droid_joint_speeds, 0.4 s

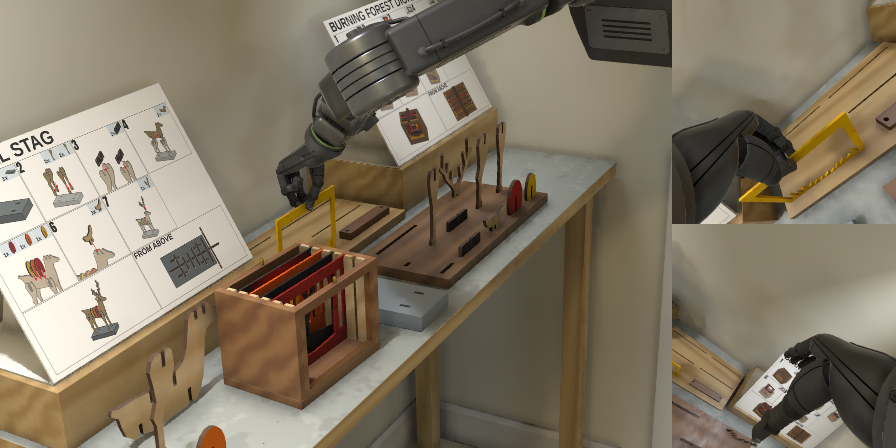R joints 126 27 -99 112 -95 81 -94, 474 -26 519, 0 0 -100, 100 0 0, 81, tips 13 -10 103, 18 89 104, 3 89 105, -11 90 102, -24 88 86. L joints 60 52 -93 101 26 -53 77, 530 230 134, 0 0 -100, -100 -5 0, 0, tips 13 -33 103, 20 -42 104, 5 -42 105, -8 -34 52, -18 -33 47. Torso joints 879. Base. Camera -469 1533 763, 54 -75 -38, -82 -57 -5

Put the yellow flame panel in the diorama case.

[0.00, 0.00, 0.00, 0.00, 0.00, 0.00, 0.00, 0.00, 0.000, 0.000, 0.000, 0.000, 0.000, 0.000, 0.000, 0.000, 0.000, 0.000, 0.000, 0.000, 0.000, 0.000, 0.000, 0.01, 0.01, 0.00, 0.02, 0.01, -0.02, -0.01, 1.00, 0.000, 0.000, 0.000, 0.000, 0.000, 0.000, 0.000, 0.000, 0.000, 0.000, -0.002, -0.009, 0.000, -0.003, -0.005, 0.000, 0.000, 0.000, 0.000]
